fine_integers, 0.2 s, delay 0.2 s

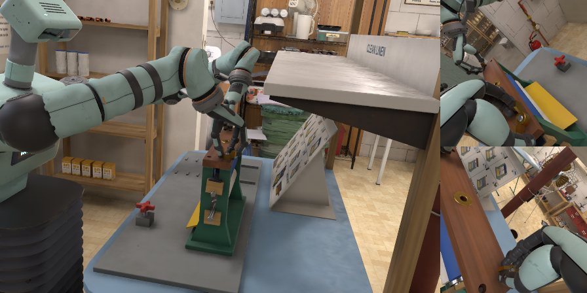R 653 -117 245, 0 0 -100, 90 44 0, 6, tips 13 28 104, 19 43 105, 3 50 105. L 622 130 245, 0 0 -100, 2 100 0, 37, tips 13 -14 105, 17 -64 105, 3 -63 105. Base. Camera 745 -881 504, -13 94 -30, 98 16 8
65339,-11685,24520,-16666,-26618,-2,611,1257,2804,10397,1872,4319,10465,290,5031,10540,62239,13009,24530,366,31406,70,3652,1310,-1447,10472,1745,-6381,10503,319,-6339,10500,0,0,0

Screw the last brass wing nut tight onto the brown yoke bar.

65625,-11641,24581,-24466,-19664,17,0,1515,4655,9693,1689,3340,10020,389,4088,10145,62236,13036,24534,369,31406,62,3676,1279,-1434,10480,1741,-6394,10502,316,-6348,10505,-1,-1,0
